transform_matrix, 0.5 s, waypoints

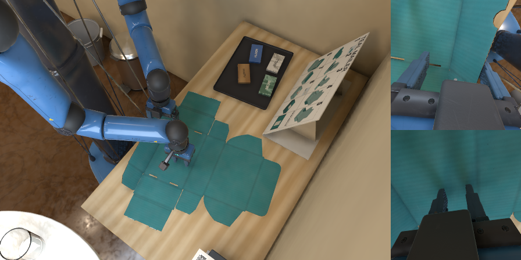R 381 -88 827, -1 0 -100, 100 7 -1, 36. L 252 13 856, 1 -14 -99, -100 -7 0, 92. Base. Camera 667 -453 1912, -24 41 -88, 90 44 -4
right matrix: -0.069 0.998 -0.006 0.381 0.998 0.069 -0.002 -0.088 -0.002 -0.006 -1.000 0.827; gripper: 0.036
left matrix: 0.070 -0.997 0.014 0.252 -0.988 -0.071 -0.136 0.013 0.136 -0.004 -0.991 0.856; gripper: 0.092
base: 0.000 0.000 0.000

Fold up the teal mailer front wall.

right matrix: -0.069 0.998 -0.007 0.390 0.998 0.069 -0.003 -0.088 -0.002 -0.007 -1.000 0.823; gripper: 0.035
left matrix: 0.070 -0.997 0.013 0.253 -0.988 -0.071 -0.136 0.014 0.136 -0.003 -0.991 0.855
